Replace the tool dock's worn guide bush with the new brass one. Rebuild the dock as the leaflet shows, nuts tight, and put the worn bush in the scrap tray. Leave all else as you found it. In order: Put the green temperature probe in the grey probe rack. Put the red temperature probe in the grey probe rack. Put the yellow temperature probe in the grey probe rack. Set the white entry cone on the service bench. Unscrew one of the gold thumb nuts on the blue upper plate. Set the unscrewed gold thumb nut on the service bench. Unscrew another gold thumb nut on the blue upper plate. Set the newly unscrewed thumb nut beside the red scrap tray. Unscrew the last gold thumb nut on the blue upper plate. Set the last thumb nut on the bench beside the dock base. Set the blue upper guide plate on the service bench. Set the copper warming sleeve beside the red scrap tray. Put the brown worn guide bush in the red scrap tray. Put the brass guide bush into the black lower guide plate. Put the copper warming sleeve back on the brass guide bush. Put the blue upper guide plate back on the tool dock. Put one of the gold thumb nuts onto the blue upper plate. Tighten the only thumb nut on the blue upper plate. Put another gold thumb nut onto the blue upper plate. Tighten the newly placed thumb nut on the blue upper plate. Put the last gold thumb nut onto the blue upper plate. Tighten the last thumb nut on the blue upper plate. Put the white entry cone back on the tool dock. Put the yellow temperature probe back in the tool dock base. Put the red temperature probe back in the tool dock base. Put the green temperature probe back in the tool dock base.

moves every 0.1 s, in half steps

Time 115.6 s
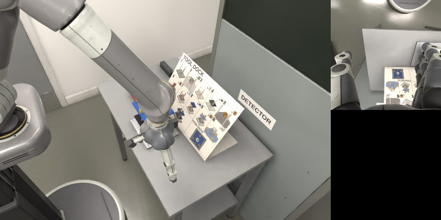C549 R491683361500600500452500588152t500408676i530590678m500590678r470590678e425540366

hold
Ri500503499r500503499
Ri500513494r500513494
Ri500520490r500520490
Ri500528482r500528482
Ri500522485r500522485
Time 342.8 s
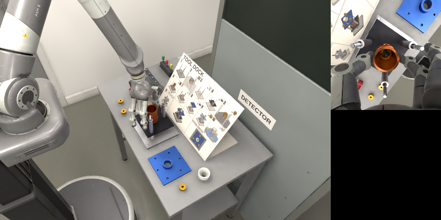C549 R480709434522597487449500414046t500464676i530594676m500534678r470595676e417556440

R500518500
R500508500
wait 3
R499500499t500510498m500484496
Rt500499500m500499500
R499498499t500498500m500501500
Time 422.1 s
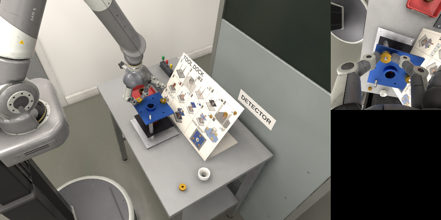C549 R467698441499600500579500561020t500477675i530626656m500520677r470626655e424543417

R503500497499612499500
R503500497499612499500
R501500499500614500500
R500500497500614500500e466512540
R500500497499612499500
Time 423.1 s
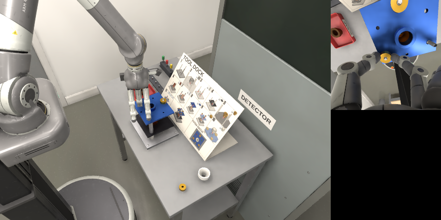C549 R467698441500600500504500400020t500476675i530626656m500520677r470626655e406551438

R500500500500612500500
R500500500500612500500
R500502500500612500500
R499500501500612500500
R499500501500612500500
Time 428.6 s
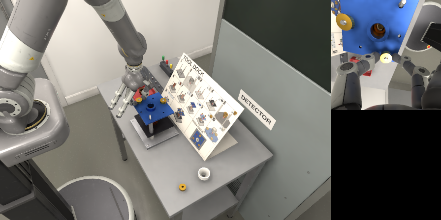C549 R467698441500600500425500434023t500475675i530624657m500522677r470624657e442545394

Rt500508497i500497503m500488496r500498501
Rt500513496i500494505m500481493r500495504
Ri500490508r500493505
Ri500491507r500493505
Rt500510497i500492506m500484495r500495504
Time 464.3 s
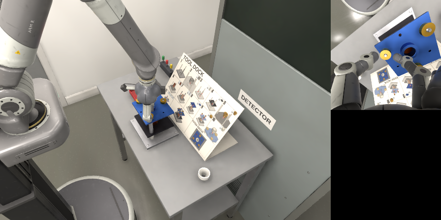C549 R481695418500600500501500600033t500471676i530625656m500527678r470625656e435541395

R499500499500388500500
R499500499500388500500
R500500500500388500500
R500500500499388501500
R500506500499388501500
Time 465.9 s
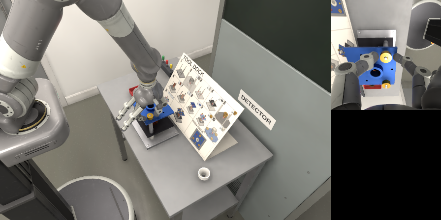C549 R480697418500600500410500457033t500471676i530625656m500527678r470625656e445545379

hold
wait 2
Rt500501500i500500501m500498500r500500501
Rt500510497i500497503m500485495r500497503
Rt500504500i500500501m500496500r500500501
Rt500509497i500498502m500487496r500498502
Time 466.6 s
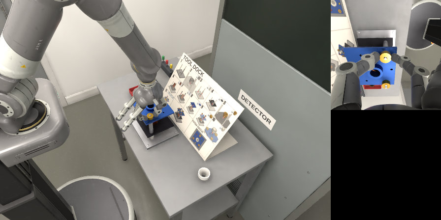C549 R480698417500600500410500457023t500475675i530624658m500521677r470624658e445545379

Rt500518493i500494505m500474489r500494505
Rt500521491i500491508m500468485r500491508
Rt500520493i500491507m500471487r500491507
Rt500518494i500493505m500474489r500493505
Rt500516494i500494504m500477490r500494504
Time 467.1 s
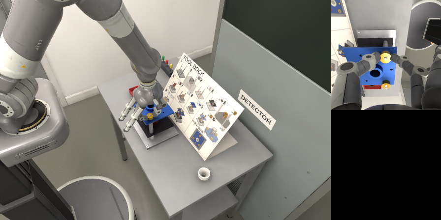C549 R480698417500600500410499457019t500476675i530613667m500520677r470613667e445545379

Rt500515495i500493504m500478491r500493504
Rt500513496i500493504m500481493r500493504
Rt500512496i500493504m500482493r500493504
Rt500511497i500493504m500484494r500493504
R501500501t500510497i500493504m500485495r500493503
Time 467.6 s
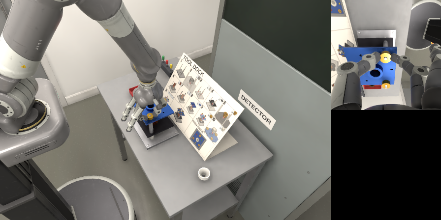C549 R480698417500600500410500457020t500476675i530603673m500520677r470603673e445545379

Rt500509497m500486495
Rt500508497m500487495r500496502
Rt500507498m500489496r500496502
Rt500506498i500499500m500490496
Ri500509495r500509495
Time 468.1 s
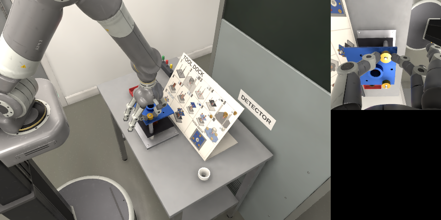C549 R480697417500600500410499457021t500476675i530598675m500521677r470595676e445545379

Ri500520488r500520488
Ri500520487m500490497r500520488
Ri500516488r500519486
Rr500514489
Ri500507494r500511491
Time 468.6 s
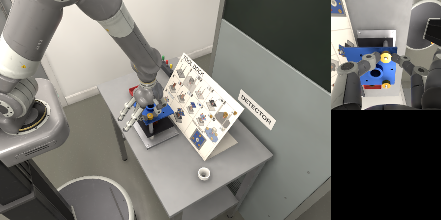C549 R480697418500600500410499457021t500476675i530618663m500521677r470620660e445545379

Ri500507494
Ri500507493
hold
hold
R500500500500548500500
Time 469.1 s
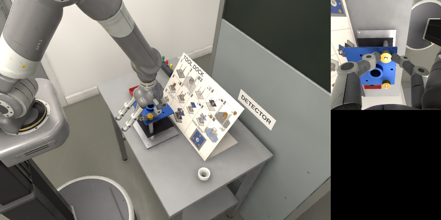C549 R480697418500600500410499457021t500476675i530621660m500521677r470626655e445545379

R500500500500596500500e483490538
R499500501499612499500
R500500503499614499500
R501500501500614500500
R501500501500612500500
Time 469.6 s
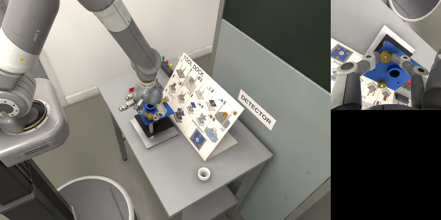C549 R480698418500600500416500554021t500476675i530621660m500521677r470626655e440543389

R501500501499612499500
R501500501499612499500
R501500501500612500500
R503500500500614500500
R501500499500612500500
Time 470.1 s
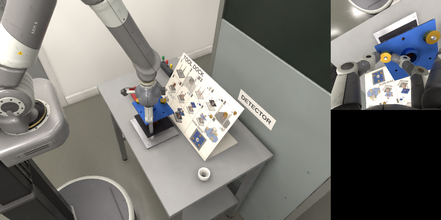C549 R480698418500600500499500600021t500476675i530621660m500521677r470626655e436542398

R501500499500612500500
R501500499499612499500
R501500499499612499500
R501500499500612500500e482506542
R501500499500612500500
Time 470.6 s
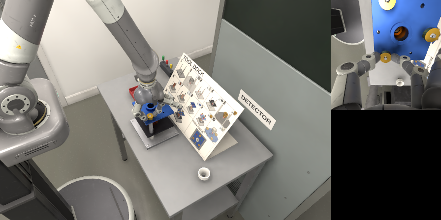C549 R480698418500600500593500537021t500476675i530621660m500521677r470626655e432543408

R501500499500612500500
R501500499500612500500
R499500499500612500500
R499500499500612500500
R499502499500612500500
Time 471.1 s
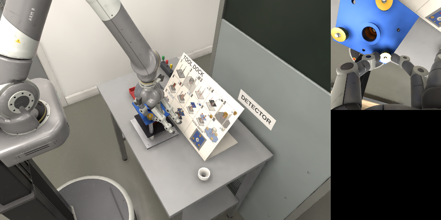C549 R481698418500600501576500435021t500475675i530621660m500520677r470626655e427546419

R500500500499612501500
R500500500499612501500
R500502500499612499500
R500500500499612499500
R500500500500612500500
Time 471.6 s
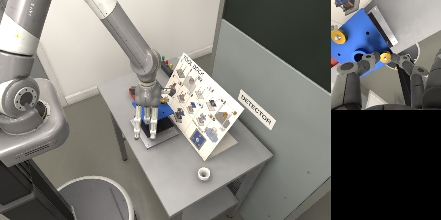C549 R480698417500600500477500403021t500475675i530621660m500520677r470626655e420551433

R500502500500612500500e473538559
R500500500500612500500
R499500501500612500500
R500502500500612500500
R501500501500612500500
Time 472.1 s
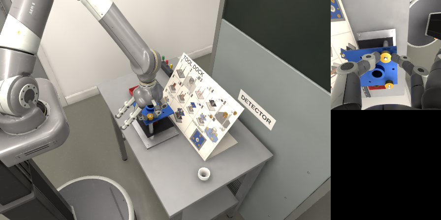C549 R480698417500600500403500475021t500476675i530621660m500521677r470626655e413563448

R501500501500604500500
R501502501500564500500
R501500501500522500500
hold
hold
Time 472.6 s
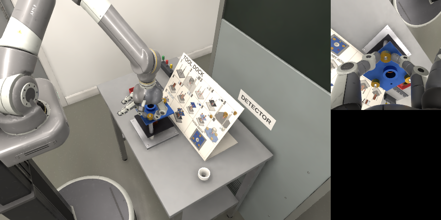C549 R480698418500600500404500527021t500476675i530621660m500521677r470626655e410570454

Rt500505499m500493498
R500498500500490500500t500502499i500502498m500497499
R500490500500450500500t500499500i500501500m500501500
R500486500500406500500t500498500m500502500
R500486497500388500500t500496500m500503500
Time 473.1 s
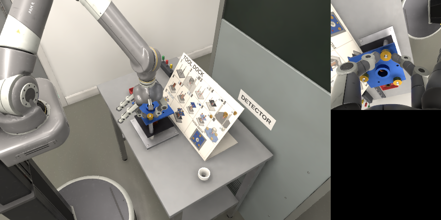C549 R480696418500600500402500479025t500475675i530620661m500523678r470626655e411564449

R500490497500386500500i500499501m500503500
R500496500500386500500
R501498501500386500500t500498500i500502498m500503500r500499501
R501498499500388500500i500503497
R500498500500388500500i500504496
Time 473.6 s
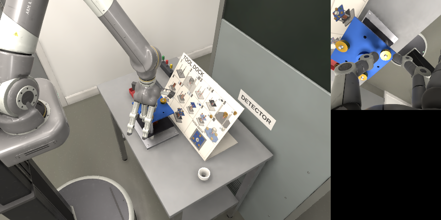C549 R481695417500600500475500403032t500471676i530622659m500527678r470626656e418551434

R500500500500388500500i500503497r500499501
R500500500500388500500t500499500
R500500500500388500500i500501499
R500498500500388500500
R500498500500388500500
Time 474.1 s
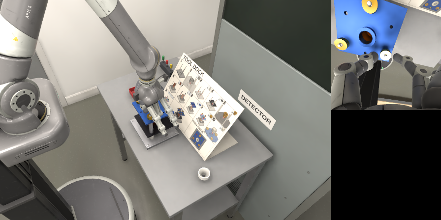C549 R481695418500600500575499433033t500470676i530624657m500527678r470625657e424545420

R500500500501388501500
R500500500501390501500
R501500499500388500500
R500500500500388500500
R500500500500388500500
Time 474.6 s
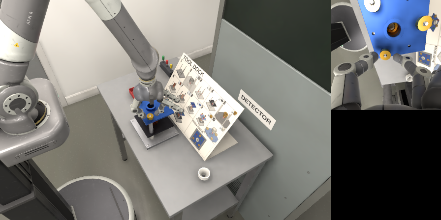C549 R481695418500600500594500535033t500470676i530624657m500527678r470625657e429542408

R500500500500390500500
R500500500500388500500
R500498500500388500500
R499498499499388501500
R499500499499388501500
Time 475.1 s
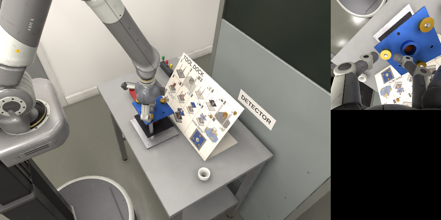C549 R480695418500600499512501599033t500470676i530624657m500527678r470625657e433541399

R500500500501388501500e515500472
R500500500501390501500
R500500500500388500500
R500500500500388500500
R500502500500388500500
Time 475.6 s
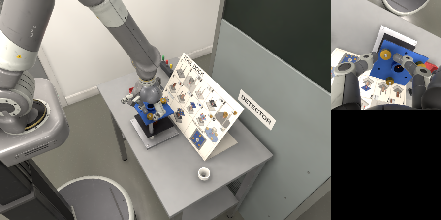C549 R480695418500600500418500557033t500470676i530624657m500527678r470625657e438541390

R500506500500388500500
R499512499500388500500
R499514499500388500500
R500512500500396500500
R500508500500436500500
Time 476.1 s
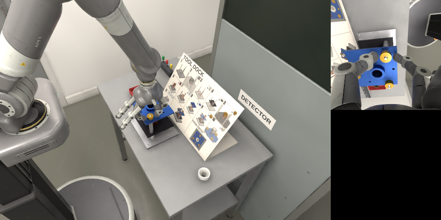C549 R480698417500600500409500459033t500470676i530624657m500527678r470625657e444544381

hold
hold
hold
Rt500504500m500497500
R500500500500500500500m500496500
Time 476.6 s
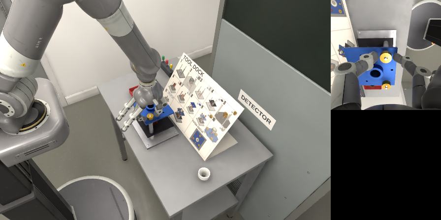C549 R480698418500600500410500457031t500471676i530624657m500526678r470625657e444544381

Rt500504500
Rt500503499m500496499r500499501
Rt500513496i500496504m500481493r500495505
Rt500503499i500500501m500496499r500499501
Rt500510497i500495504m500485495r500496503
Rt500517494i500493506m500473489r500495504
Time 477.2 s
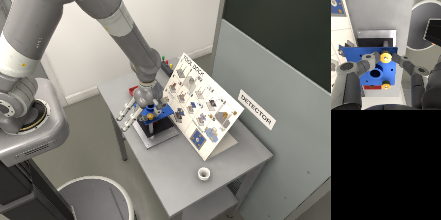C549 R480698418500600500410500457022t500476675i530623659m500522677r470622659e444544381

Rt500519493i500491507m500471487r500492506
Rt500518494i500494505m500473489r500492506
Rt500515495i500495503m500477491r500492506
R500498500t500513495i500497502m500480492r500492505
Rt500511497m500483494r500492505
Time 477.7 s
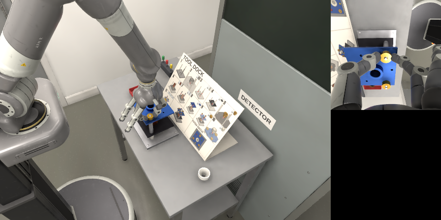C549 R480698418500600500410500457020t500477675i530609669m500521677r470611668e444544381

Rt500510497i500508494m500484495r500509493
Ri500514489m500484494r500517487
hold
Ri500511490r500510492
hold
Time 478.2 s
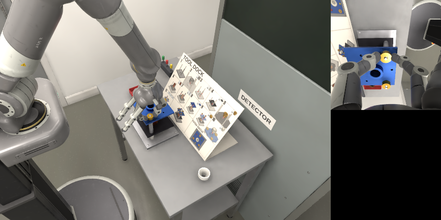C549 R480698418500600500410500457021t500477675i530623659m500521677r470625657e444544381

hold
hold
hold
hold
hold
R500500500500548500500
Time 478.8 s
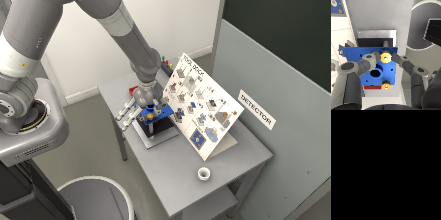C549 R480698418500600500408500461021t500477675i530626655m500521677r470626655e444544381

R500500500500596500500
R500500500500614500500e480492538
R500500500500614500500
R500500500500612500500
R500500500500612500500
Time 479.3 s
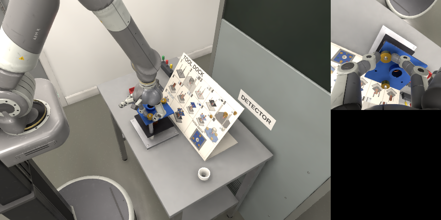C549 R480698418500600500422500563021t500477675i530626655m500521677r470626655e440543390

R501500501500614500500
R501500501500614500500
R500500500500612500500
R500500500500612500500
R501500501500612500500e482500542
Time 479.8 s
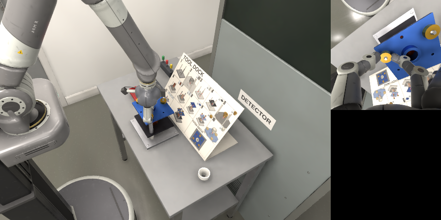C549 R480698418500600500521500598021t500477675i530626655m500521677r470626655e436542399

R503500500499612499500
R501500499499612499500
R501500499500612500500
R501500499500612500500
R501500499500612500500
